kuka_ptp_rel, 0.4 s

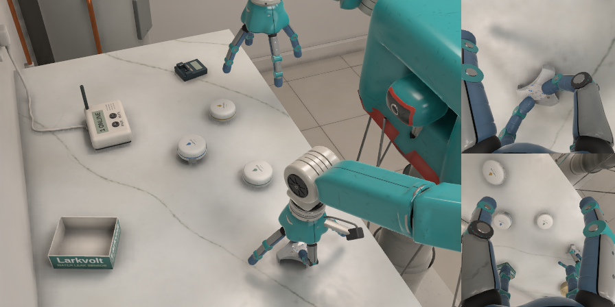R joints 97 43 -49 98 107 -115 -8, 401 -121 252, 0 0 -100, 0 100 0, 126, tips 0 -73 123, 72 0 123, 0 72 123, -72 0 123. L joints 101 52 -100 107 -76 63 158, 435 155 23, -1 -7 -100, 1 100 -7, 18, tips 0 16 111, 90 0 113, 0 -16 112, -90 0 113. Torso joints 430. Camera 741 640 811, -24 -67 -70, -94 34 0

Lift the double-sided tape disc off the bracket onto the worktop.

R: PTP_REL {A1 -0.04, A2 0.10, A3 0.05, A4 0.12, A5 0.04, A6 0.01, A7 0.02}
L: PTP_REL {A1 1.31, A2 -1.57, A3 -0.40, A4 -0.83, A5 0.20, A6 2.13, A7 1.00}
L: GRIP(3.6)
L: SET_index({index_x -3.9, index_y 0.0, index_z 2.9})
L: SET_ring({ring_x 2.4, ring_y 0.0, ring_z 1.7})
